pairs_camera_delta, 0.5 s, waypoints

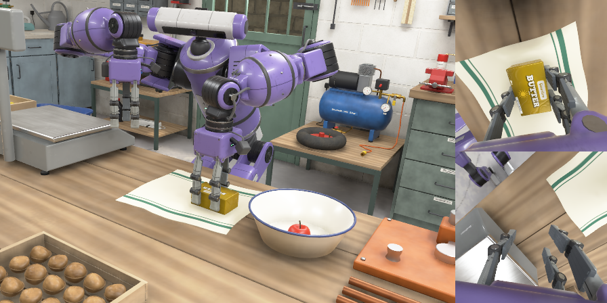R -284 -94 1230, -7 95 31, 16 32 -93, 65. L -32 103 1063, -7 94 32, -54 24 -81, 61. Camera 1264, 7 -95 -31

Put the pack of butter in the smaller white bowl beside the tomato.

R: position x=+0 y=+0 z=+0 | L: position x=+23 y=-82 z=-38 rotation rx=-0.1 ry=-1.8 rz=-0.3 grip=-10
